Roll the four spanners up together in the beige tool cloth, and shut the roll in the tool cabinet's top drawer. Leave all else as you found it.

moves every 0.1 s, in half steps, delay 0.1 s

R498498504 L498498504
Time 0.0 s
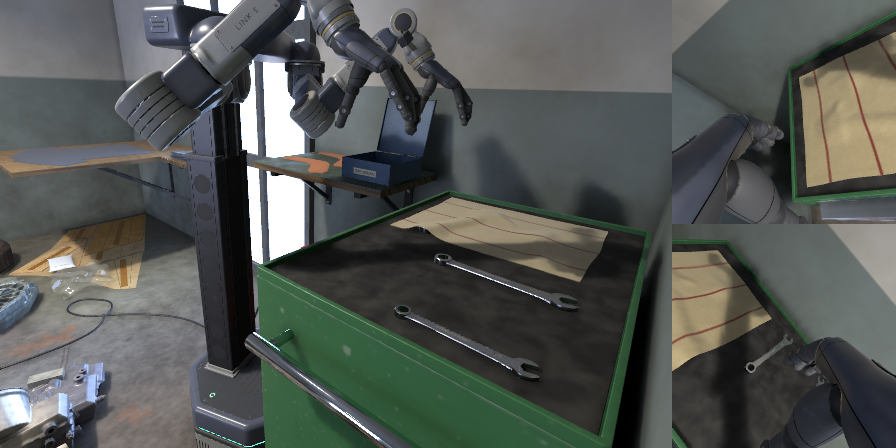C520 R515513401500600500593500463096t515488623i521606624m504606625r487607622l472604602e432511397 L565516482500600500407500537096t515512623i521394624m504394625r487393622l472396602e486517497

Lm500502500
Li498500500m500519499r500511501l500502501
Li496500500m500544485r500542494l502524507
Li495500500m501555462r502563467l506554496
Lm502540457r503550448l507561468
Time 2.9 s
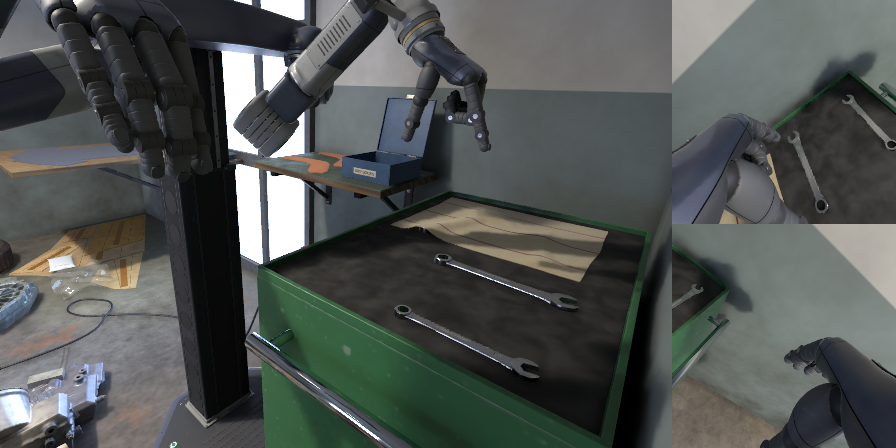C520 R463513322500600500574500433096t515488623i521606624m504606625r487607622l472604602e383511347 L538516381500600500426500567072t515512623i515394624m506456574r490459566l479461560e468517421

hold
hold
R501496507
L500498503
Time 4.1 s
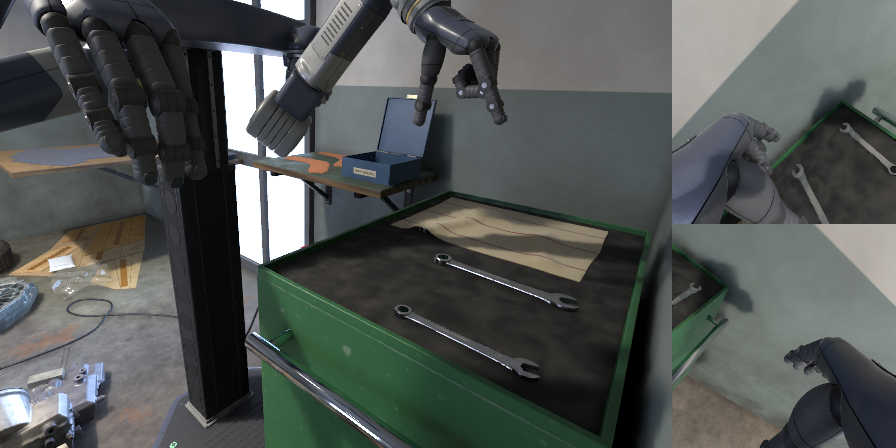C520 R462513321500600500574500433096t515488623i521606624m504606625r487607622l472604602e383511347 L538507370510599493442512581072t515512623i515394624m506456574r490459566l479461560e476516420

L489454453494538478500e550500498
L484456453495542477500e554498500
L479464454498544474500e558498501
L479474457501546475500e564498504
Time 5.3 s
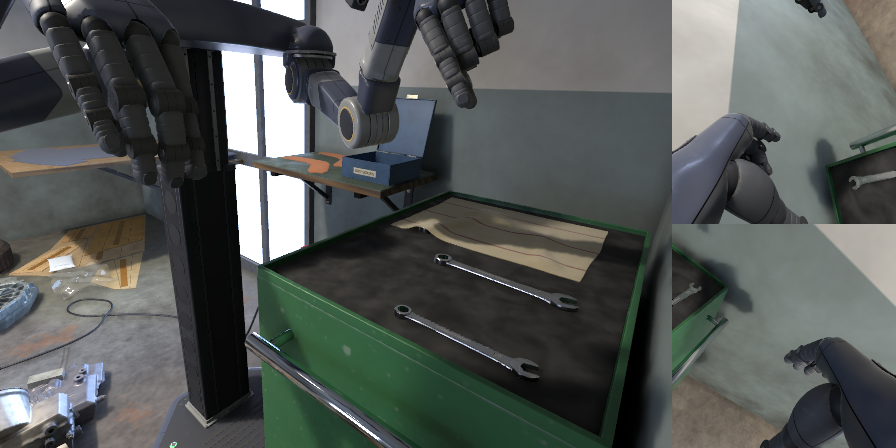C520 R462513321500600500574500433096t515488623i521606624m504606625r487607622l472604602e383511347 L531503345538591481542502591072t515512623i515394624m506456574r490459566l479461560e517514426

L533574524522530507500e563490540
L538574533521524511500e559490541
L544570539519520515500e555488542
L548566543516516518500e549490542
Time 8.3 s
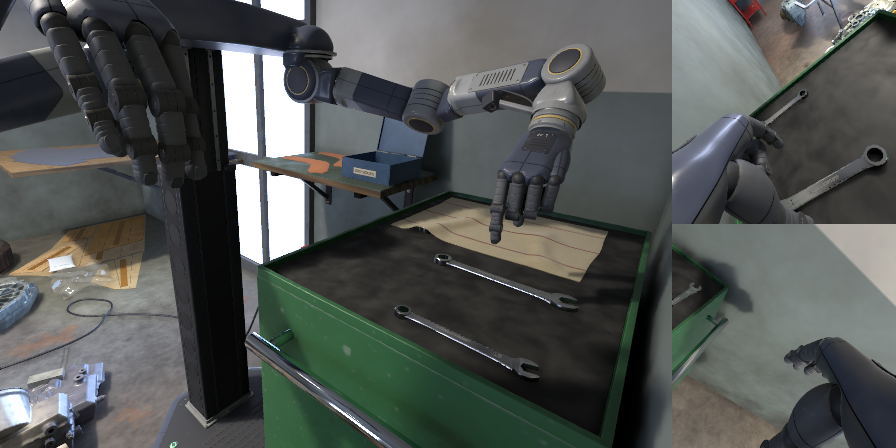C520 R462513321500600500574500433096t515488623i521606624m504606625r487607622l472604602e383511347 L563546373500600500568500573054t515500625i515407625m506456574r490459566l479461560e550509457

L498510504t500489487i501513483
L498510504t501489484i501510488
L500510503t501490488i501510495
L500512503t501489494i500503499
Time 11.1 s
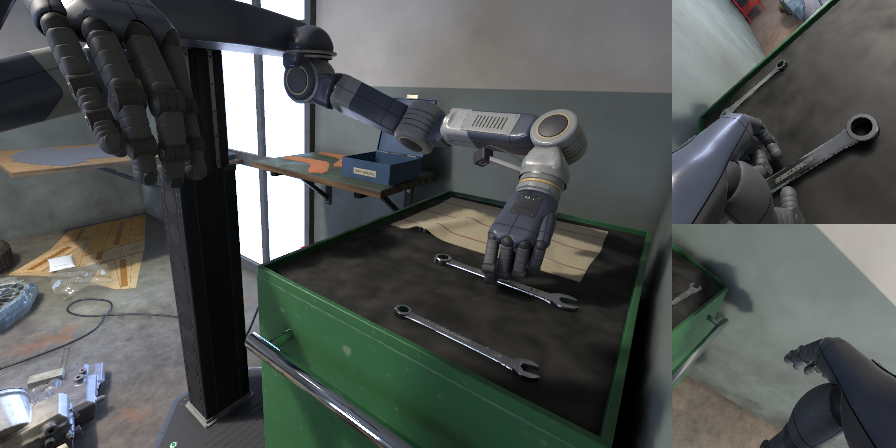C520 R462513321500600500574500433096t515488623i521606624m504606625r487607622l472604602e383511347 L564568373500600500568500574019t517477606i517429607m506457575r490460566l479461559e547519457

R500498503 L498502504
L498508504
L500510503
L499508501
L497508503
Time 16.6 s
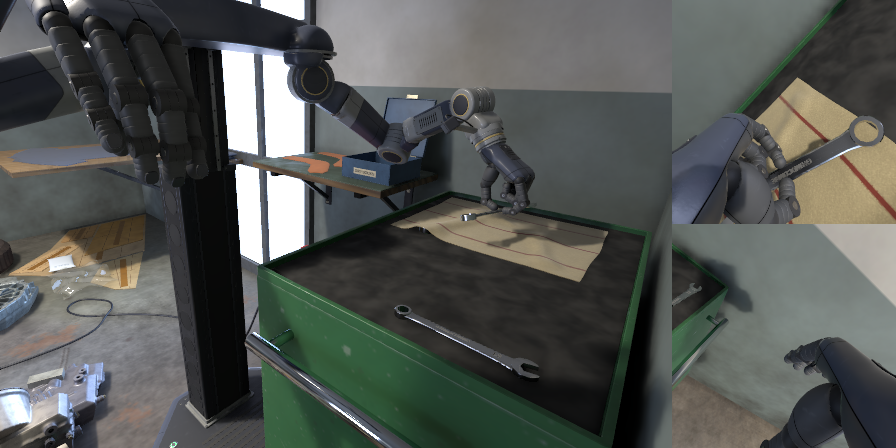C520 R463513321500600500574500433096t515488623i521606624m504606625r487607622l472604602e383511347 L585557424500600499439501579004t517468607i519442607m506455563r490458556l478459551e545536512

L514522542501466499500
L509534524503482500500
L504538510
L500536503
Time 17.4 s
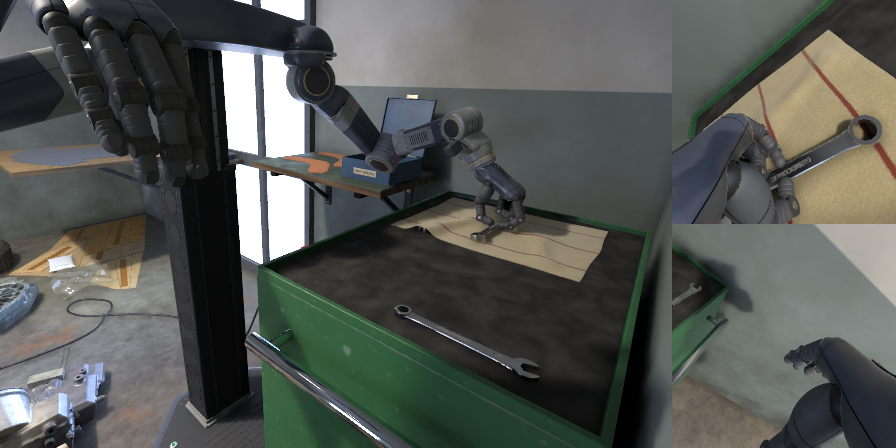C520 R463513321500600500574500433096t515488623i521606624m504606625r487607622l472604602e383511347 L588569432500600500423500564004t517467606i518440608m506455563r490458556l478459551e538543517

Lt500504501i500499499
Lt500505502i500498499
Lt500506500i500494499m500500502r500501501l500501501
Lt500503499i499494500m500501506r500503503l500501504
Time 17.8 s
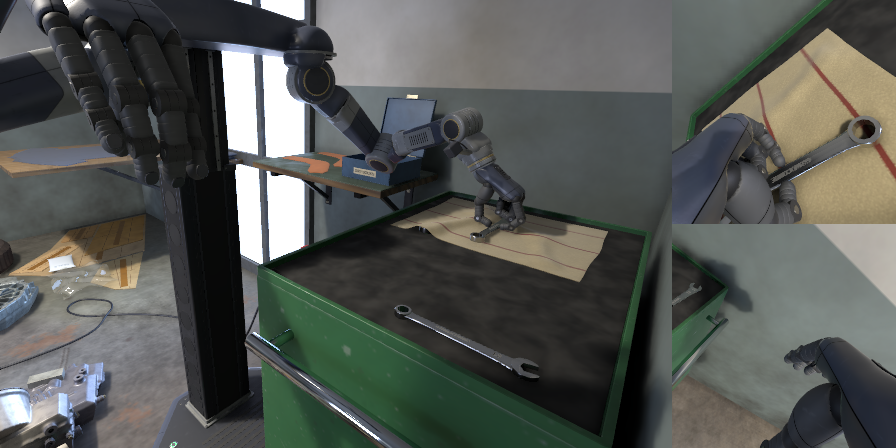C520 R463513321500600500574500433096t515488623i521606624m504606625r487607622l472604602e383511347 L588569432500600500423500564010t517472608i518438607m506455563r490458556l478459551e538544517

Lr500502506l500501503
L499490501m500500506l501501506
L499468501m500500506r500500503
L496450496499502499500t500501500i500498501r500500502l501501504
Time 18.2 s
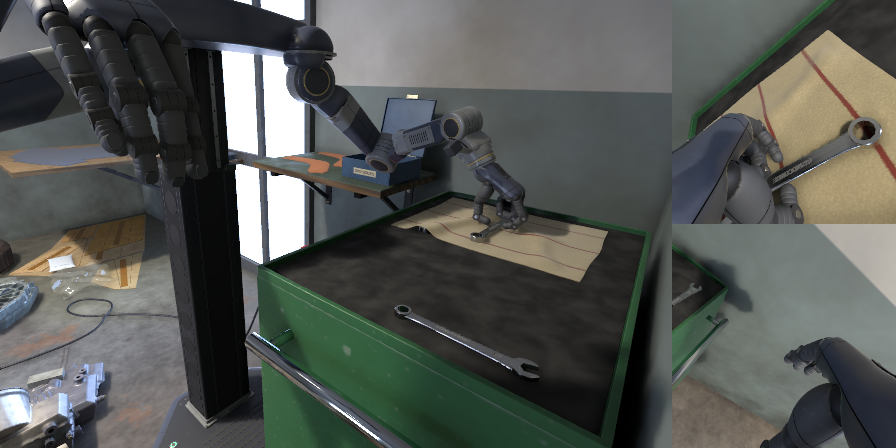C520 R463513321500600500574500433096t515488623i521606624m504606625r487607622l472604602e383511347 L588568432500600500423500564014t517474607i517433607m506456570r490460562l479460557e538543517

L488448481499508499500r500500502e529468490
L475458461500520497500i500499500r500500502
L459476434502534496500r500500502
L449490414500542494500r500500502
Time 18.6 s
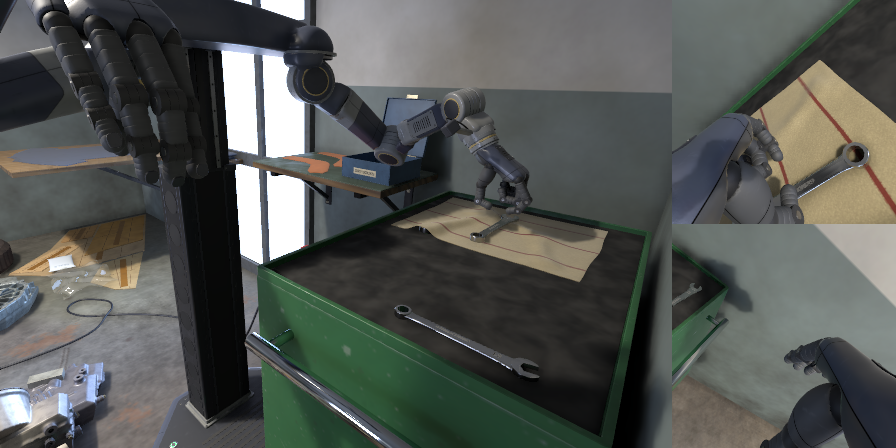C520 R463513321500600500574500433096t515488623i521606624m504606625r487607622l472604602e383511347 L584558425502600500431501572016t517475607i517432608m506456574r490460564l479461559e543538515

L446496408500546494500e524484449
L445496410500546494500e524480446
L445496410499546496500e521482440
L445496410499546496500e519482434
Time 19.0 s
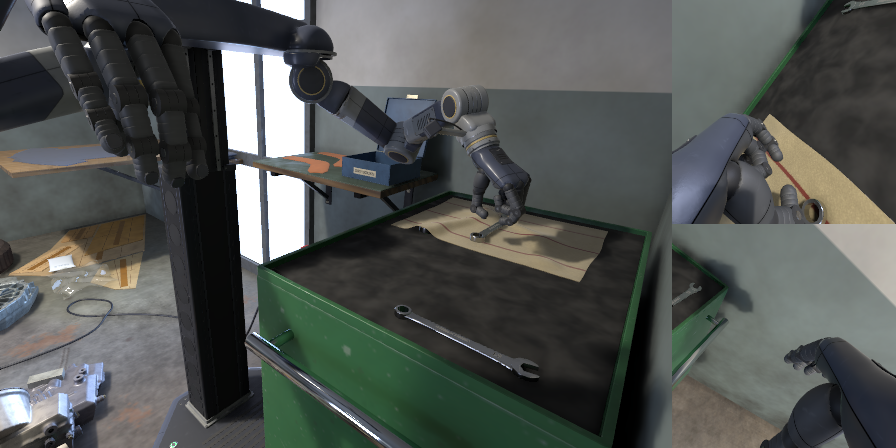C520 R463513321500600500574500433096t515488623i521606624m504606625r487607622l472604602e383511347 L573557405506600500460503592016t517475607i517432607m506456574r490460566l479461559e548534503

L446496411500544494500e515480430
L446496411500544494500e511480425
L445496410497546494500e506478424
L445496410497546494500
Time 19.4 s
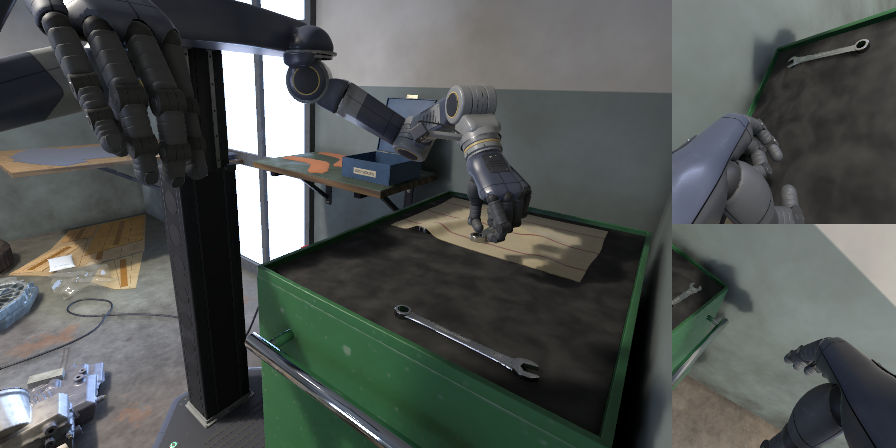C520 R462513321500600500574500433096t515488623i521606624m504606625r487607622l472604602e383511347 L561556384509600498494503600016t517475607i517432607m506456574r490460566l479461559e552529488

L446494411499546496500
L446494411499546496500
L446496411499544493500
L446496411499544493500
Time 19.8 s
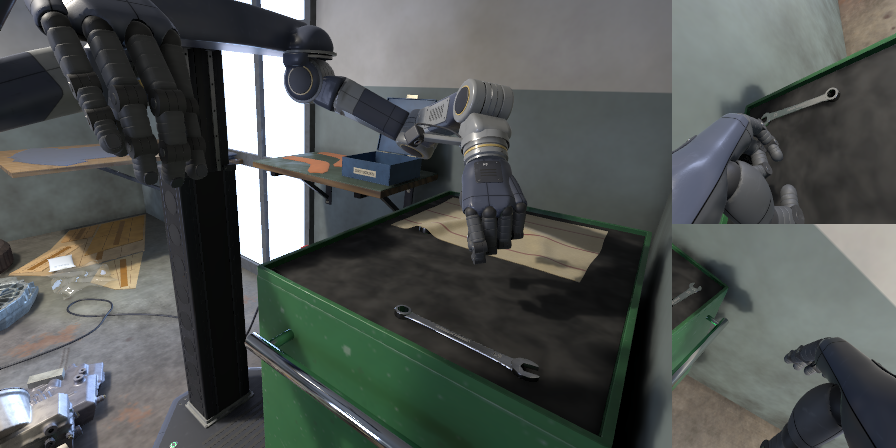C520 R462513321500600500574500433096t515488623i521606624m504606625r487607622l472604602e383511347 L549556363511599494530502595016t517475607i517432607m506456574r490460566l479461559e550524468

L447496413499546496500
L451496417499544496500e447456400
L458496430497536494500
L468496450499526496500
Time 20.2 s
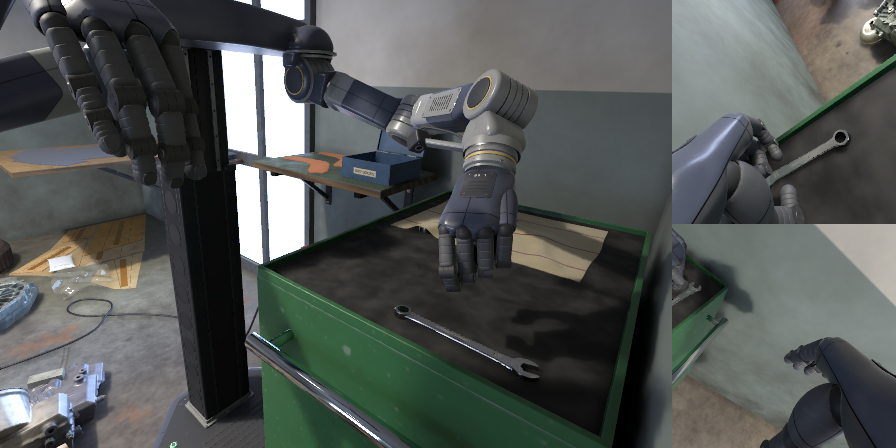C520 R462513320500600500574500433096t515488623i521606624m504606625r487607622l472604602e383511347 L537555343513599490559500580016t517475607i517432607m506456574r490460566l479461559e541516446

L484498479
L497498500499504499500
hold
L503498506
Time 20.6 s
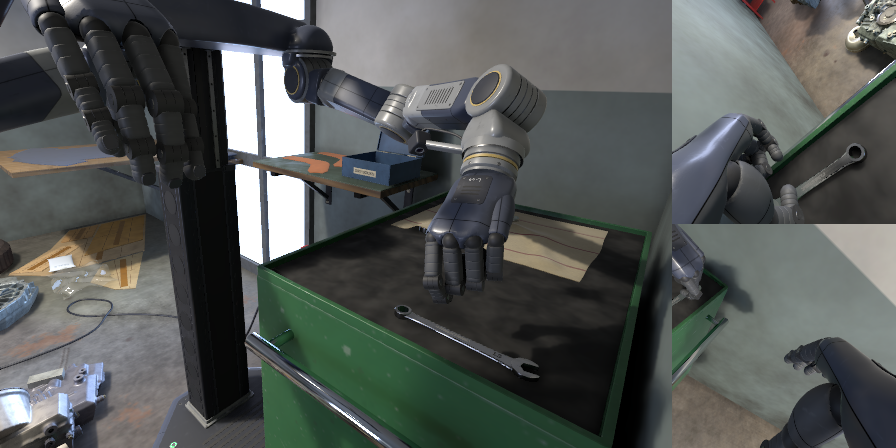C520 R462513321500600500574500433096t515488623i521606624m504606625r487607622l472604602e383511347 L534555338513599489567500575016t517475607i517432607m506456574r490460566l479461559e534512437

L500508503
L500532503
L501550504
L501552504499498501500
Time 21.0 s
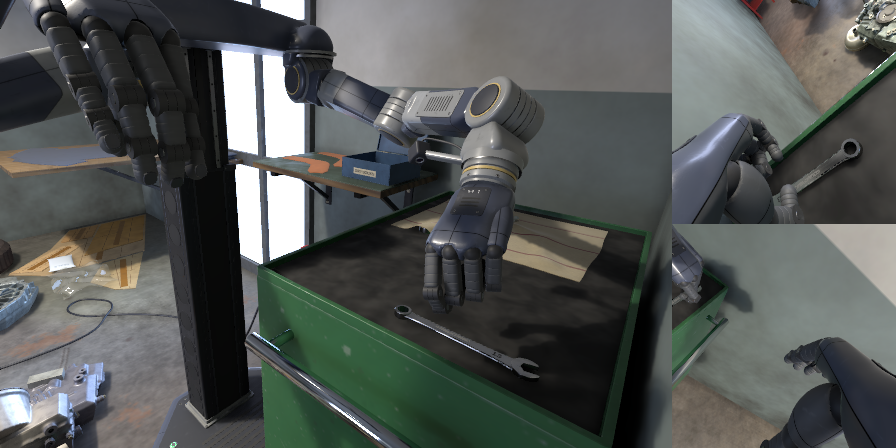C520 R462513321500600500574500433096t515488623i521606624m504606625r487607622l472604602e383511347 L535560338513598489567500575016t517475607i517432607m506456574r490460566l479461559e533513437

L500544506
L500534506
L498522504
L498510504
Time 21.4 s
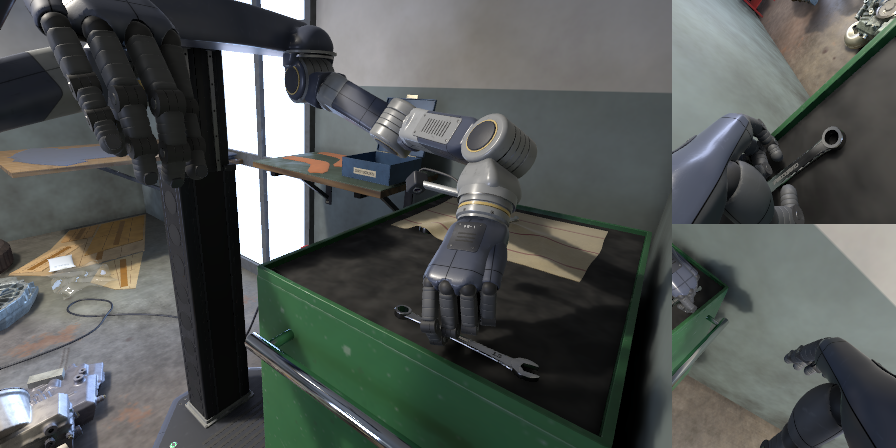C520 R462513321500600500574500433096t515488623i521606624m504606625r487607622l472604602e383511347 L535569339513599488566500575016t517475607i517432607m506456574r490460566l479461559e532518437

hold
Lt500497499i500502500
Lt500495499i500505500
hold
Li500504500
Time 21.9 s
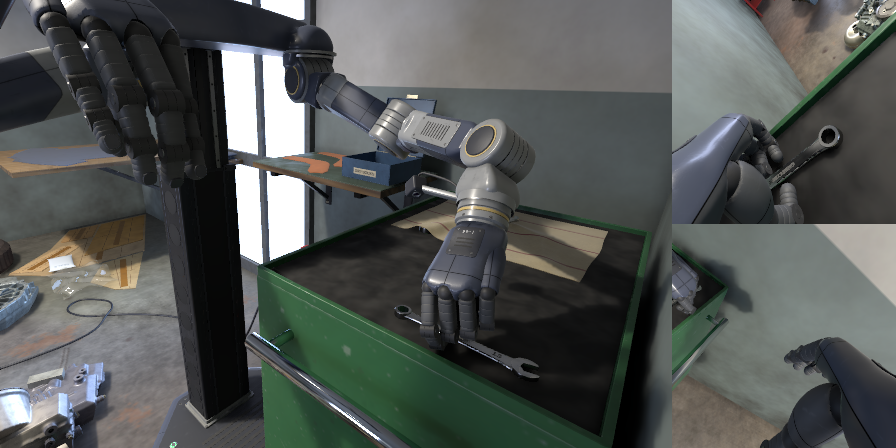C520 R462513321500600500574500433096t515488623i521606624m504606625r487607622l472604602e383511347 L535570339513599488566500575012t517472606i517434607m506456574r490460566l479461559e531519437

Lt500498500i500504500
Li500504500
Lt500498500i500504500
Lt500497500i500505500
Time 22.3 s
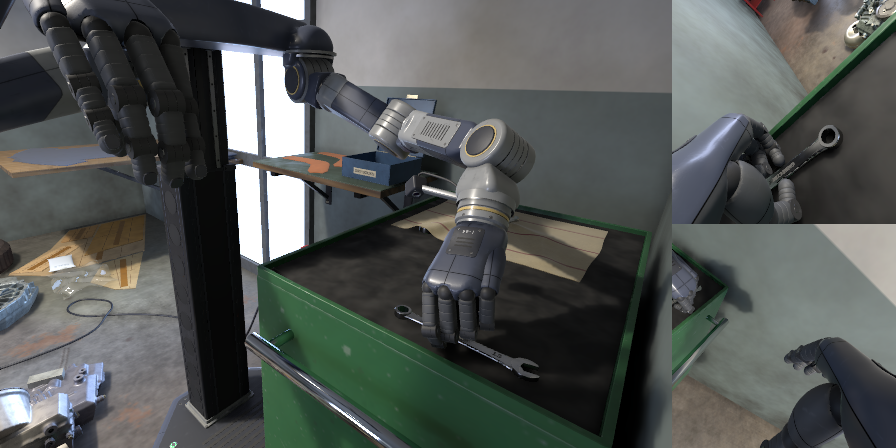C520 R462513321500600500574500433096t515488623i521606624m504606625r487607622l472604602e383511347 L535570339513599488566500575006t517469606i518439607m506456574r490460566l479461559e531519437

Lt500497500
Lt501497500i501505500
Lt501500499i501501499
Lt501498498i501503498m500500498r500499498l500500498
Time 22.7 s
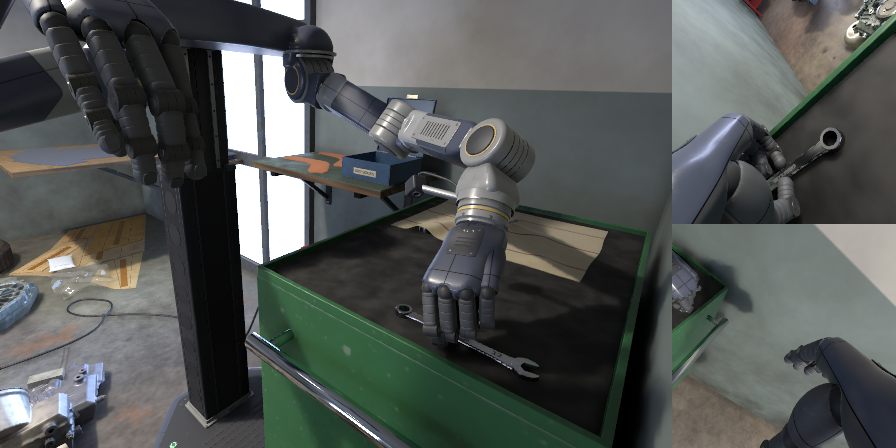C520 R462513321500600500574500433096t515488623i521606624m504606625r487607622l472604602e383511347 L535570339513598488566501575002t517467607i518442608m506456574r490460566l479461559e531519437

Lm500500497r500500497
L498492504t500496499i500504498m500500497r500500497l500500497
L498482504t500496499i500505498m500500497r500500497
L500466503t500495498i501506497m500500497r500500497l501499498
L500454503t500494497i501507497m500500497l501499498
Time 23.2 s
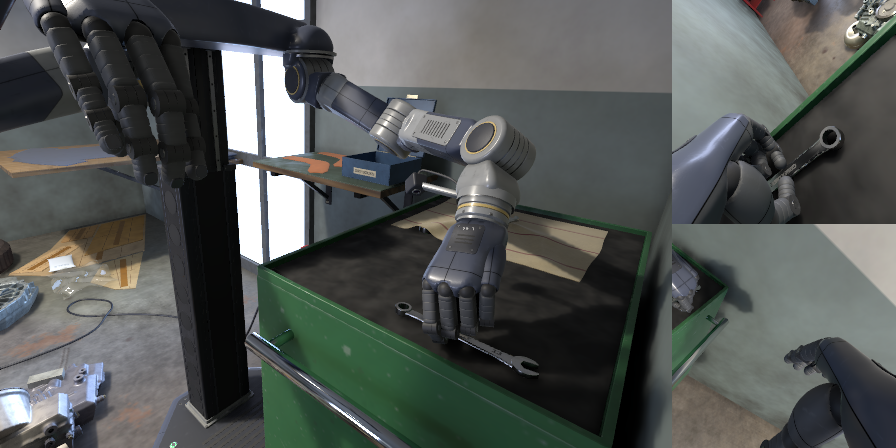C520 R462513321500600500574500433096t515488623i521606624m504606625r487607622l472604602e383511347 L535568339513599488566500575002t518466606i518442608m507456570r490460562l479461556e532518438

L498452504t500493497m500500497r500499498l500499498
L500454506t500492496i501508496m500500497r500499498l500500498
L500470506t501493497i501506497m500500497r500499497l500500498e504480496
Li501504499m500499498l500499498
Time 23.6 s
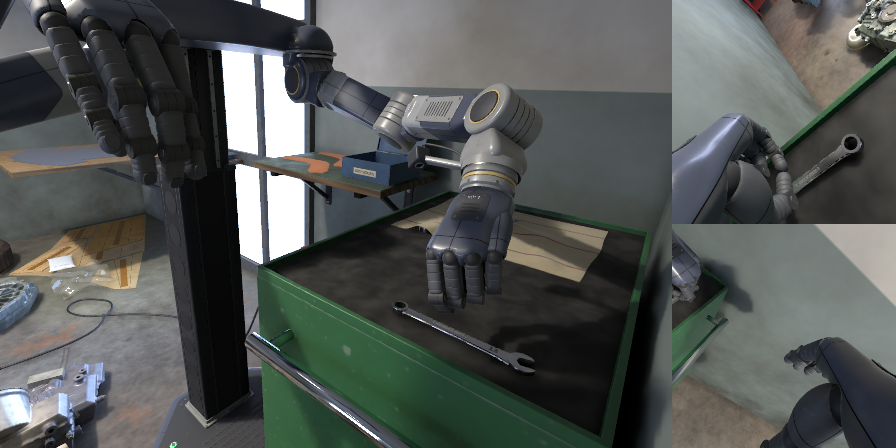C520 R462513321500600500574500433096t515488623i521606624m504606625r487607622l472604602e383511347 L535559339513598488566500575000t518461604i519448605m507456566r490459560l479460554e533515438

L500498503t500500503i500500503m500500509r500501507l500501506
Lt500499502
Lt500497501
Lt500503500i499494500
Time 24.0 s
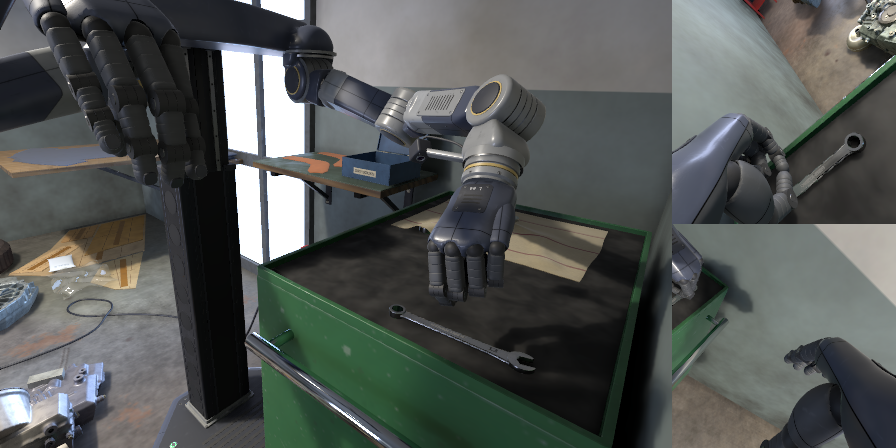C520 R462513321500600500574500433096t515488623i521606624m504606625r487607622l472604602e383511347 L535557339513599488566500575000t518461606i520448608m507457572r491460564l479461558e534513438

L498502507501498501500t500511500i498486499
L497506508504496504500t500514501i498485499
L497508508505494506500t499511501
L495506507504492507500
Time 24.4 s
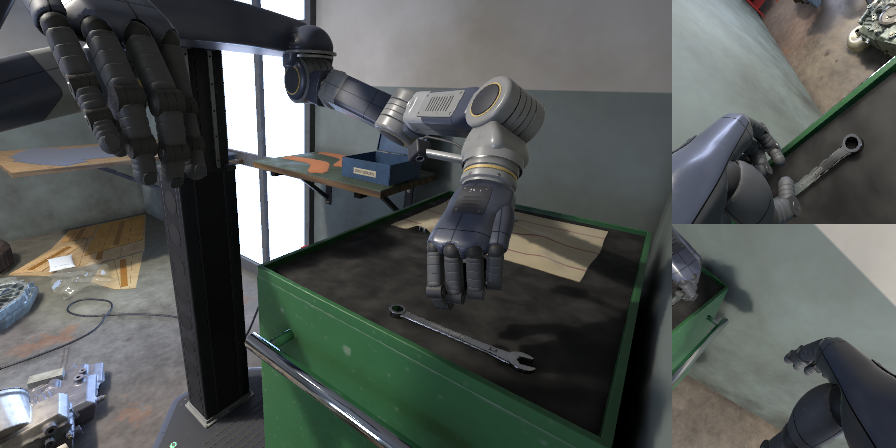C520 R462513321500600500574500433096t515488623i521606624m504606625r487607622l472604602e383511347 L535558339511599490565500576008t518469607i518436607m507456574r491460566l479461559e534513438

L495508507505492509500t500502499
L497510508507492507500
L494508508507492507500
L495508510507494507500
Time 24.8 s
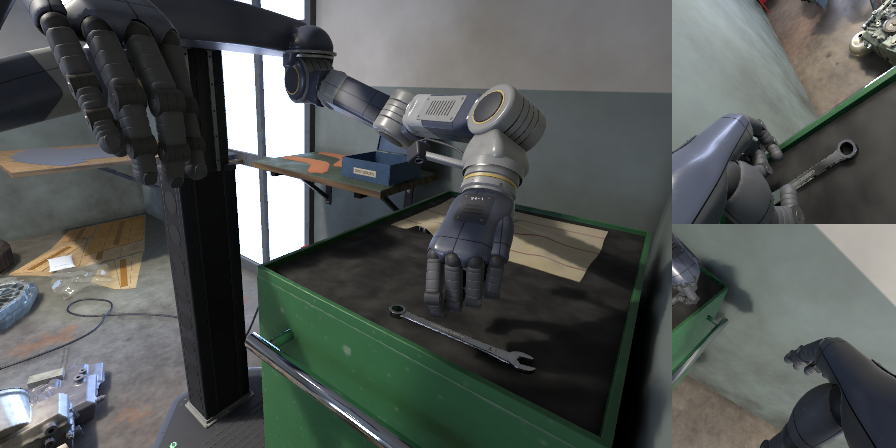C520 R462513321500600500574500433096t515488623i521606624m504606625r487607622l472604602e383511347 L534561340506600495560500580016t517475606i517432607m507456574r491460566l479461559e533514437

L497506508504494507500
L497508506503494506500
L497520506
L497534506
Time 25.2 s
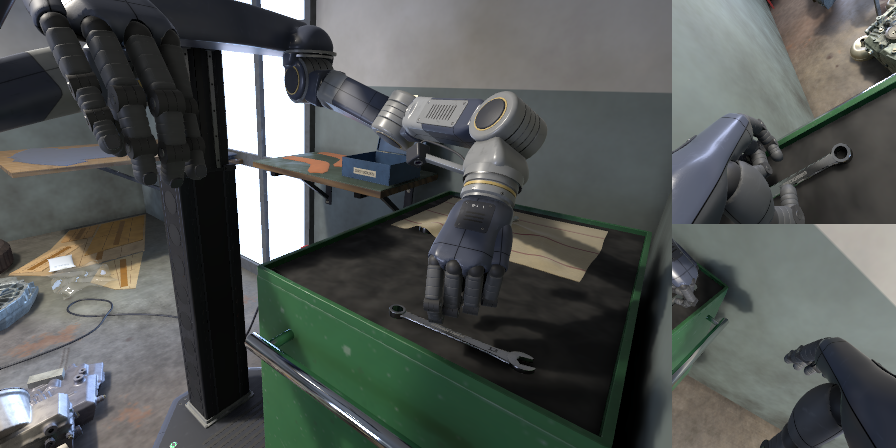C520 R462513321500600500574500433096t515488623i521606624m504606625r487607622l472604602e383511347 L533563341501600499556500583016t517475606i517432607m507456574r491460566l479461559e532515436

L498534504
L500526503
L500514503
L500504506
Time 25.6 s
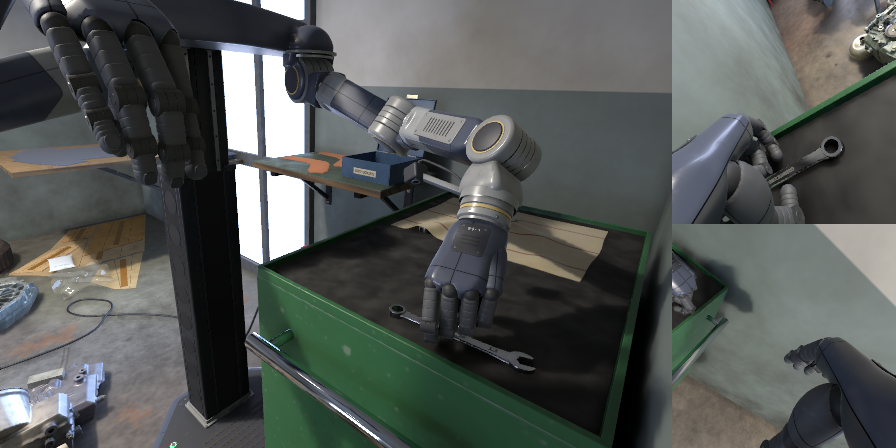C520 R462513321500600500574500433096t515488623i521606624m504606625r487607622l472604602e383511347 L533570341501600499556500583016t517475606i517432607m507456574r491460566l479461559e530517436

hold
Li500499501
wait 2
Li499499501
L498500504501500499500t500496500i500504501
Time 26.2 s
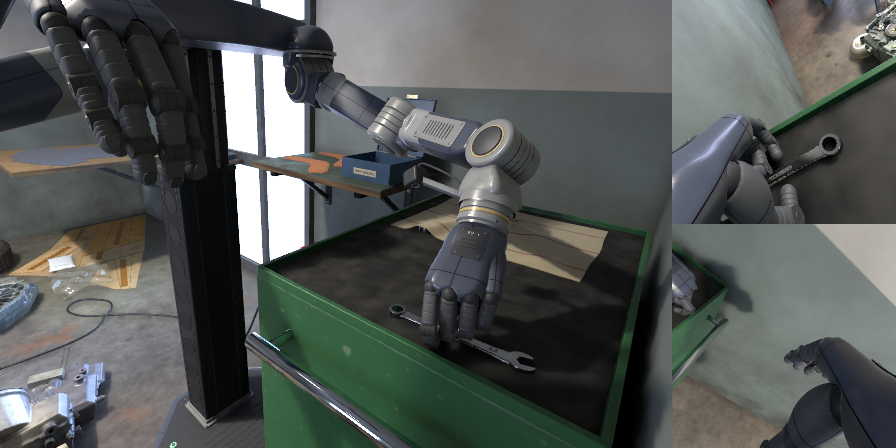C520 R462513321500600500574500433096t515488623i521606624m504606625r487607622l472604602e383511347 L533570341501600499556500583016t517475606i517432607m507456574r491460566l479461559e530518436

Lt500495500
Li500505500
L501502504i500505500
Lt500499500i500505500
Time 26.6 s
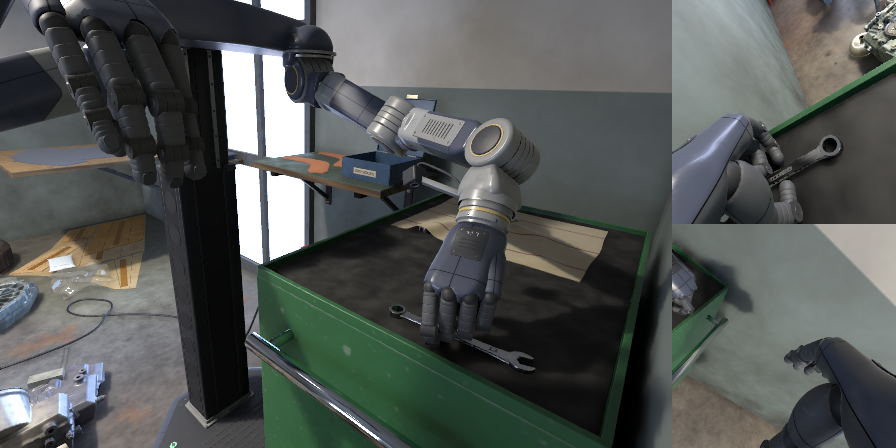C520 R462513321500600500574500433096t515488623i521606624m504606625r487607622l472604602e383511347 L532570341501600500556500583009t517470606i518436607m507456574r491460566l479461559e530517436

Lt500498500i500504500
Lt500497500i500504500
Lt500497500i500504500
Lt500497500i500504501
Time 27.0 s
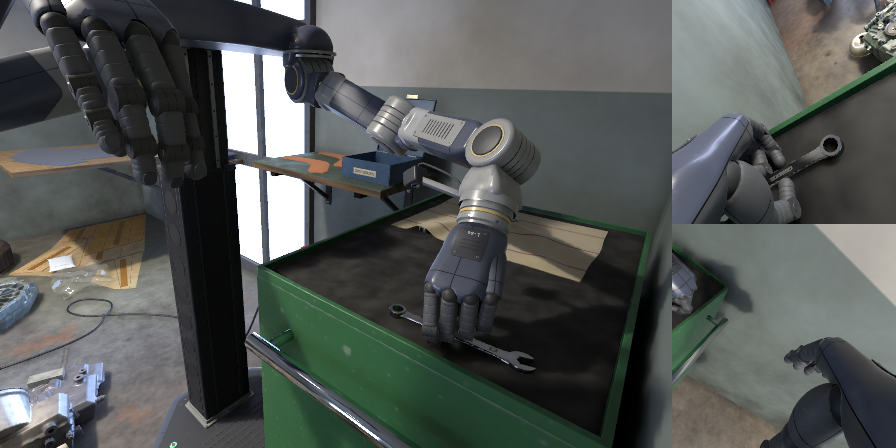C520 R462513321500600500574500433096t515488623i521606624m504606625r487607622l472604602e383511347 L533570341501600500556500583004t517468606i518441607m507456574r491460566l479461559e530517436

Li500499500
Lt500499499i500502499
Lt501498498i501503498m500500497r499499498l500499498
L500500506t501498498i501504498r500500497
L498490507t501497499i501504499m500500497r500500497l501500497
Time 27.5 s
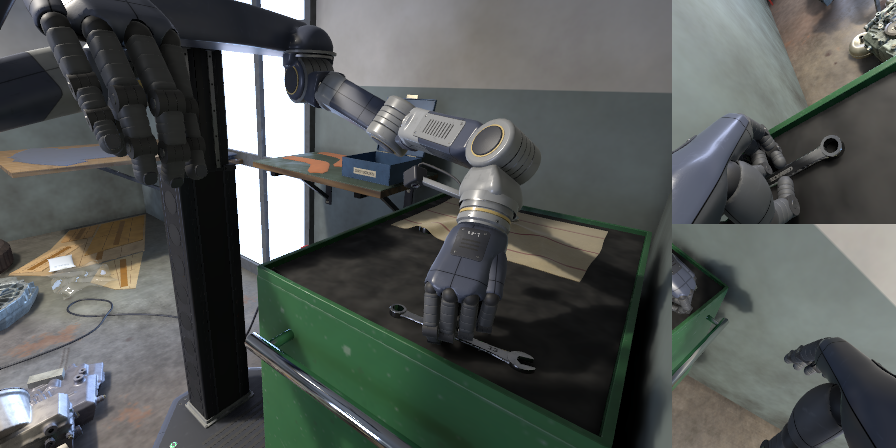C520 R462513321500600500574500433096t515488623i521606624m504606625r487607622l472604602e383511347 L533570341501600500556500583002t518466606i519442607m507456572r490460565l478460558e530517436

L498480507m500500497r500500497l501500498
L500466508t500497499l500500498
L499456511t500495498i500504498m500500497r500499498l500499498
L499448514t500494497i500505498r500499498
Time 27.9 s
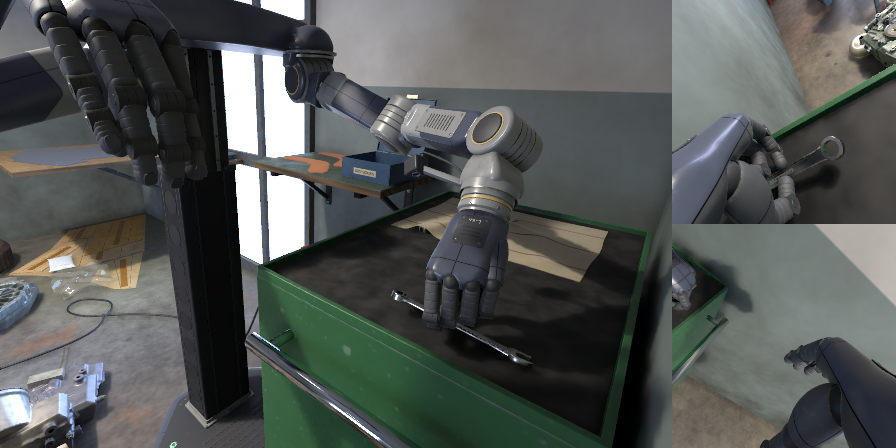C520 R462513321500600500574500433096t515488623i521606624m504606625r487607622l472604602e383511347 L533565342501600500556499583001t518466606i519443607m507456569r490460561l479460555e532517437

L499450514t501493497m500500497r500499498l500499498
L499468511i501506498r500499498
Lt501492496i501506497m500499498r500499498l500499498
Lt501491496i501507497m500499498r500499498
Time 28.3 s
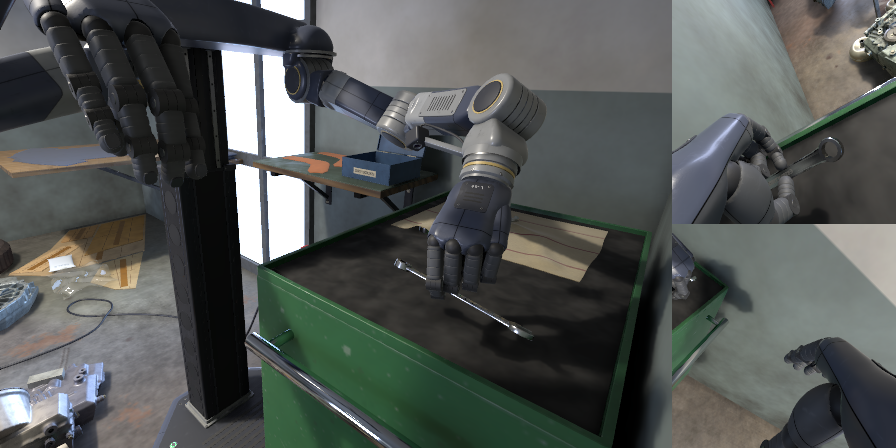C520 R462513321500600500574500433096t515488623i521606624m504606625r487607622l472604602e383511347 L533557344501600500556499583001t517466607i519444607m507456566r490458559l478459553e535515439

hold
L503498506t501491495m500500498r499499498l500500499e501494501
L517496525500488500500e524506527
L535496547499476501500e544522557
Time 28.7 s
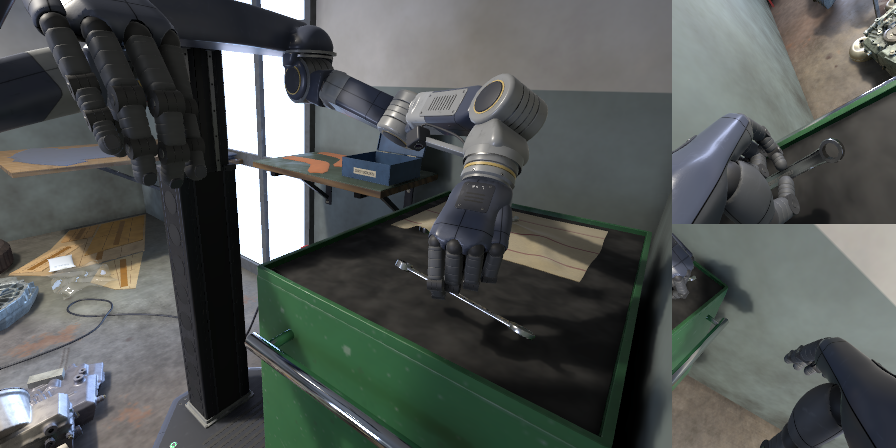C520 R462513320500600500574500433096t515488623i521606624m504606625r487607622l472604602e383511347 L534557344501600500555499584001t517466607i519444608m507455564r490457557l478458552e535514439

L551500567499466501500e551530580
L560500578500458500500e548530589
L561498579500456500500e540526588
L561498579500456500500e531522585
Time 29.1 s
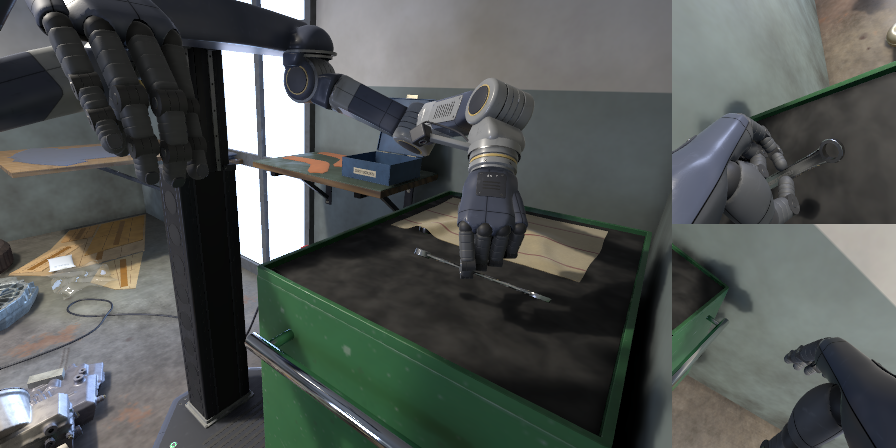C520 R463513321500600500574500433096t515488623i521606624m504606625r487607622l472604602e383511347 L545557359501600500529500596001t517466607i519444608m507455563r490457556l478458551e546520456

L563498578500456500500e525518580
L563500578501456501500e516516574
L561500579500458503500e511514571
R502500509t500504501i500496501m500496500r500496500l500497502 L561500579500458500500e507512570
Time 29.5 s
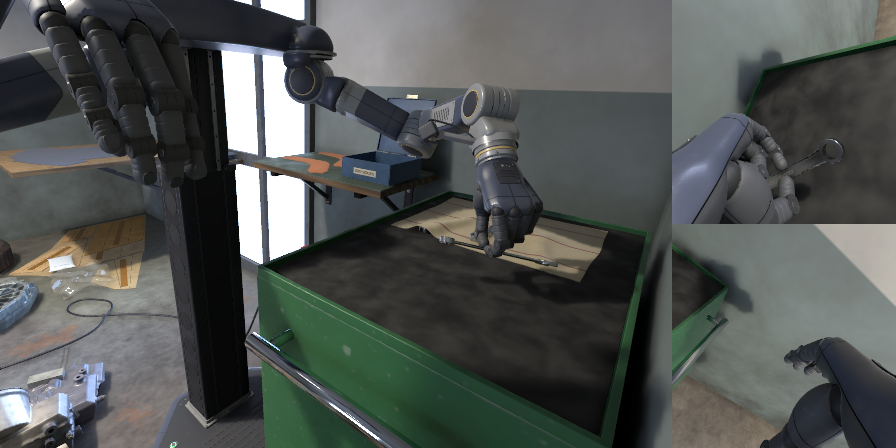C520 R462513321500600500574500433096t515488623i521606624m504606625r487607622l472604602e383511347 L559557376500600500496500600001t517466607i519444608m507455563r490457556l478458551e552525475

R510510529t500512501i500488501m500488500r500488500l500491505 L563498581500456500500e503512562
R522520553499498499500t500510501i500487501m500488500r500488500 L563498578501456501500e500510559
R533528575499496499500t500512500i500489500m500488500r500488500l501491504 L563498578501456501500e498508554
R541534590500496500500t500512500i500489500m500488500r500488500l501490503 L561500579500456500500e495508551
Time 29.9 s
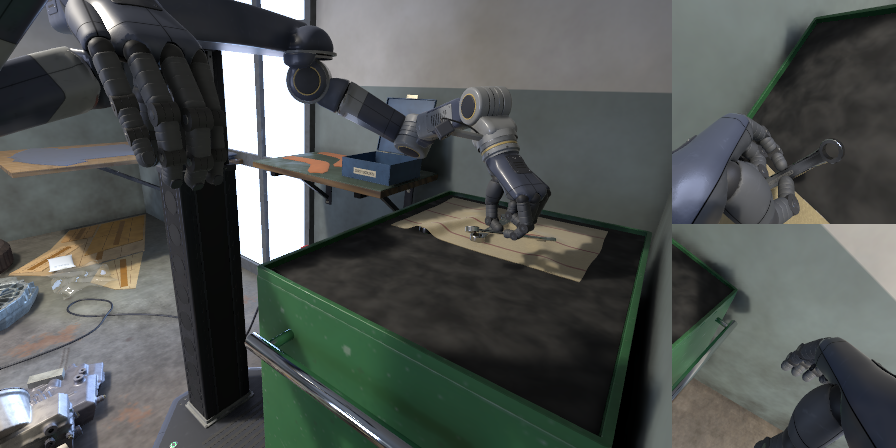C520 R466516328501600500575499433080t515499624i521593626m504595625r488595622l472596607e383513347 L574558393500600500463500593001t517466607i519444608m507455563r490457556l478458551e553528490

R544538598500496500500t500512500i500489500m500488500r500488500l500490502 L563500581500456500500e492508548
R544540598499496499500t500512500i500489500m500488500r500488500l500488501 L563500578500458500500e492506542
R542540597499494499500t500511500i500489500m500488500r500488500l500488500 L560498575500458500500e493504536
R542538597t500510500i500488500m500488500r500488500l500489500 L555504572503460500500e492504529
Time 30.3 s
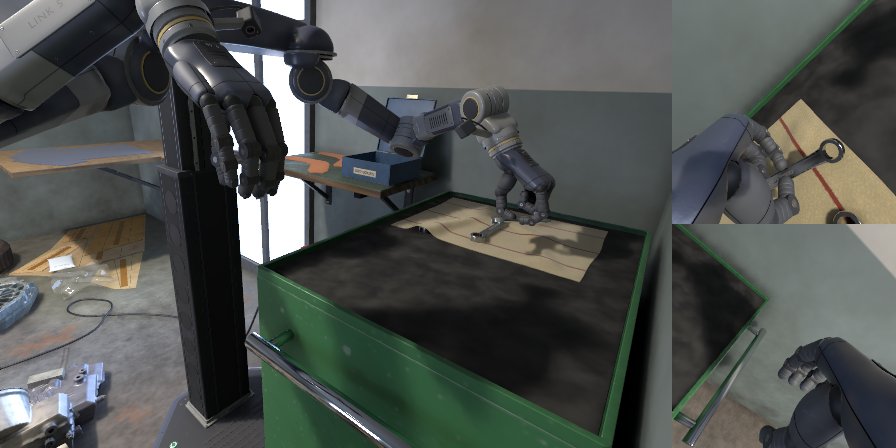C520 R476525349501600499577498436051t515514624i521579626m504580625r488580622l472581609e390515345 L588558410500600499434501575001t517466607i519444608m507455563r490457556l478458551e551530502

R544538598500496500500t500509500i500487500m500488500r500488500l500489500 L539520551503472500500e491510519
R544540598499494499500t500510500i500494500m500489500r500493500l500490500e575474481 L521536529500484500500e488518511
R545538597t500510500i500494500m500495500r500495500l500495500e586468484 L508540512e490518507
R548536594500496497500t500502499i500496499r500496500l500496500e606482495 L501534504
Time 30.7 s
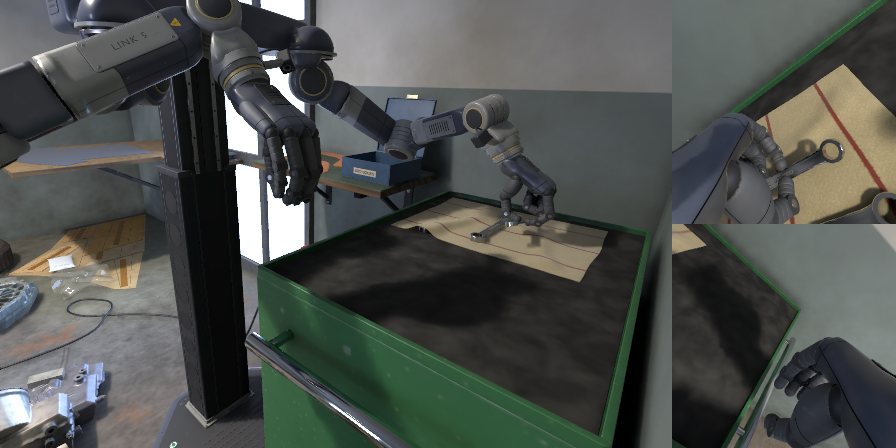C520 R486534371502600498579497439025t515526625i521566626m504565626r488567622l472568609e406513341 L595563419499600499421500562001t517466607i519444608m507455563r490457556l478458551e548533507

R552534590t501512496i500489497m500495498e616490505 L499526501501500499500
R555532588500498500500t500502499i500498499m500499499e621470514 L497522500t501493496i501505498
R558530585500498500500t501511498i500496499m500497499e618470522 Lt500497499i500502500
R560528581t501515495i500494498m500497499e612490536 L497498500t500501500i500499500
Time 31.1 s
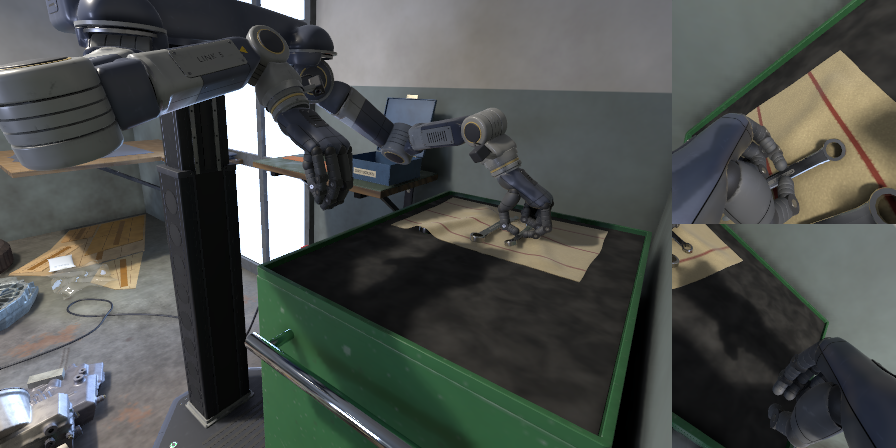C520 R499542390502600498580497440012t516533623i521559624m504562624r488563622l472565609e431508342 L596569420500600500421500562001t517466607i519444608m507455563r490457556l478458551e547535508

R564524577t502516495i499492498m500496499 L497478500t500503500i500498499
R567522574t499491503i500506502m500502501 L497456500t500504500i500497499
R567524574 L491450490500508500500t500505500i499496500
R567524574e576504563 L481458476500518500500t500504500i499492501m500501505r500502503l500501501
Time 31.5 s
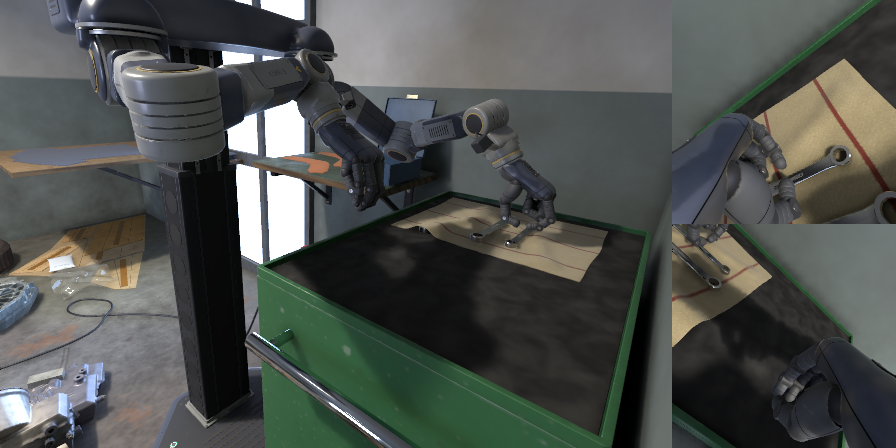C520 R514548407502600498580497441005t516539622i521559624m504561624r488563622l472565609e456508352 L596563419500600500422500562006t517469607i518441607m507455563r490457556l478458551e548534507

R567522571e569500567 L469478458500532500500i499494500m500502507r501503504l501503503
R569522570e561502567 L462498440500546500500m500501507r500502506l501502505
R569522570e555506572 L458508433499554499500m499500506l501501503
R565522568e549506574 L456508431499552499500r500500503l500500502
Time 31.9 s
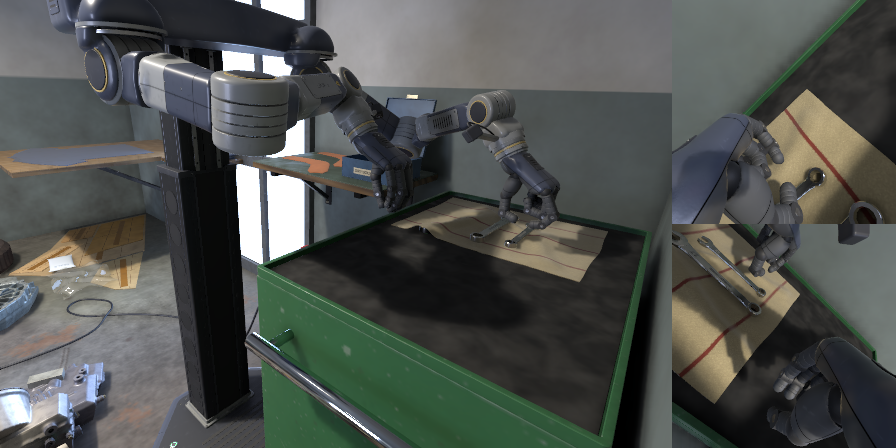C520 R530553424502600498580497441017t515531624i521563625m504562625r488563622l472565609e472508368 L589560409500600500442500582011t517472607i518435607m507457570r490460561l479461555e551530503

R555518561e538504565 L462506443500544500500r500500502l500500502
R543514544e525504548 L469504458500534500500m500500501r500500502
R522506524 L483500478497518500500r500500502l501500502
Lr500500502l501500502
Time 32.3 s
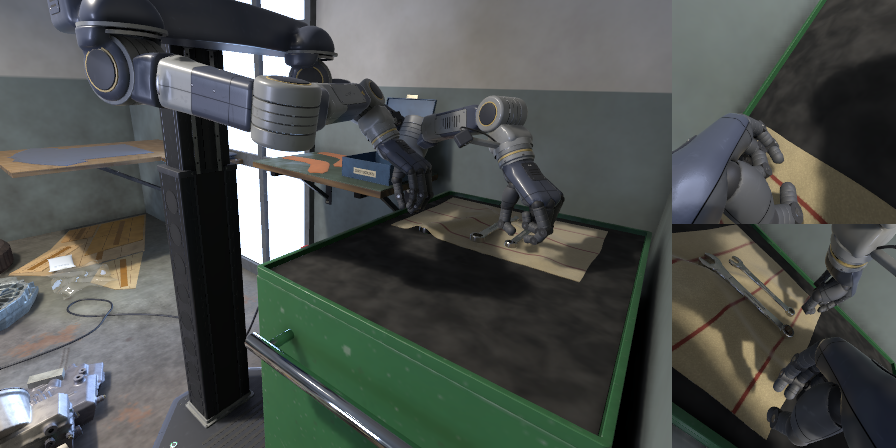C520 R541557435502600498580497441017t515531624i521563625m504562625r488563622l472565609e481509382 L582562397500600500470500595012t517472607i517435607m506457573r490460564l478461558e552529495

L497498500m500499501
Ll500500501
hold
hold
L497500500
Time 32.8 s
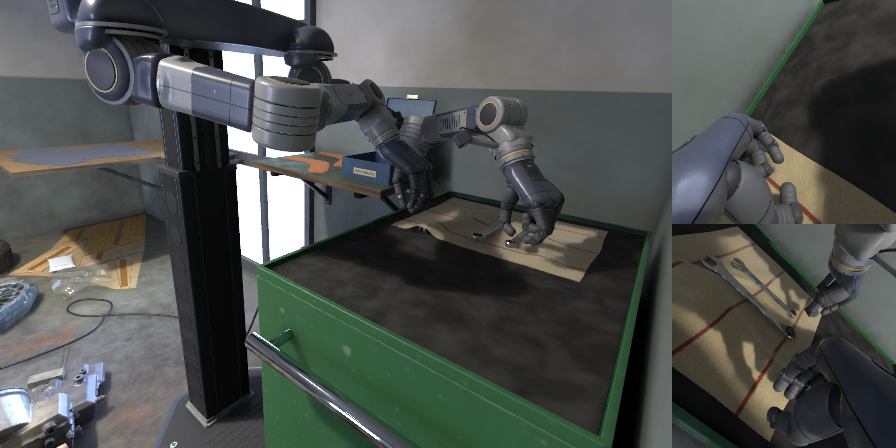C520 R542557435502600498580497441017t515531624i521563625m504562625r488563622l472565609e481509383 L582562397500600499470501595012t517472607i517434607m506456574r490460566l479461559e552529495

L496500498
R494498500
hold
R497498500
